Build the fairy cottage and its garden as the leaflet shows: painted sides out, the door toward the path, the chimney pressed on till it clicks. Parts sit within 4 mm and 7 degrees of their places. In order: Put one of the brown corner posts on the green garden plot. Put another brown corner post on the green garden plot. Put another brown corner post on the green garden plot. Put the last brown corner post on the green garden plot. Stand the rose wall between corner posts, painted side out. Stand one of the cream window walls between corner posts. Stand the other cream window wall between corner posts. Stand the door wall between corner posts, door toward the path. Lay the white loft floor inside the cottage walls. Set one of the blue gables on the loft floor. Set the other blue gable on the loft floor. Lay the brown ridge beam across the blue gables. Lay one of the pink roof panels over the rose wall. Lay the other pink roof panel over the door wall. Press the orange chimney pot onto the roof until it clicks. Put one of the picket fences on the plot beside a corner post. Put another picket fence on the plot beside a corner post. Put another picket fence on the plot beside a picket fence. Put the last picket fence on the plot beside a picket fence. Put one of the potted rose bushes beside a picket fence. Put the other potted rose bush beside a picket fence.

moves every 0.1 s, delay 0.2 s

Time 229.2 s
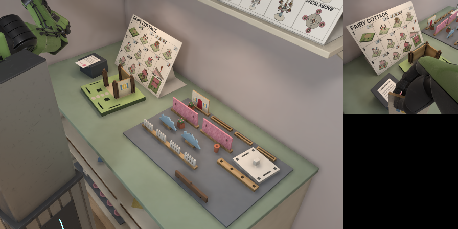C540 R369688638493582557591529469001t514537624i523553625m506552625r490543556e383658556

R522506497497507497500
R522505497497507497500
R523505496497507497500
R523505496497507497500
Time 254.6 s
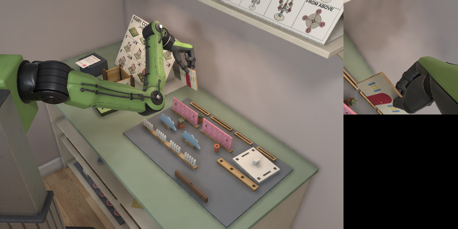C540 R517686549537585463576496565001t516537625i524554625m508552625r489543556e481681486

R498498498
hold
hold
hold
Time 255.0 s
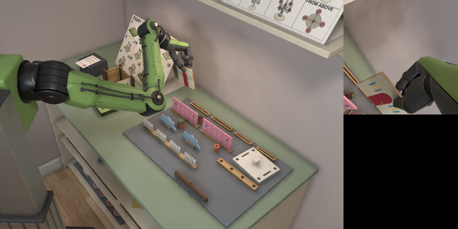C540 R514684546538584462576496565001t515538625i524555625m505552625r489543556e481680486

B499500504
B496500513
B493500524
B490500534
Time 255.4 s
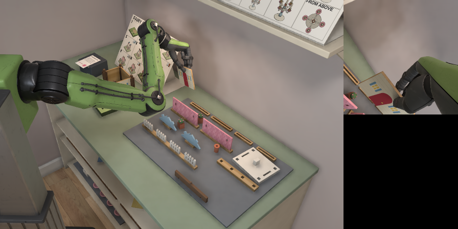C540 R514684546538584462576496565001t515538625i524555626m504552625r489543556e481680486

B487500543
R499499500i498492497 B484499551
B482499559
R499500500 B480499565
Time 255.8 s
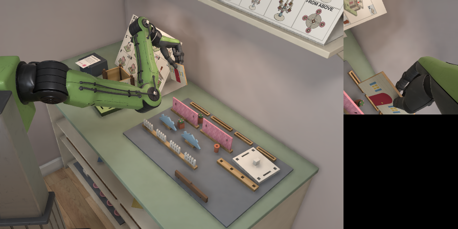C540 R504684555541584465569496572001t515538625i524555626m504552625r489543556e476680492

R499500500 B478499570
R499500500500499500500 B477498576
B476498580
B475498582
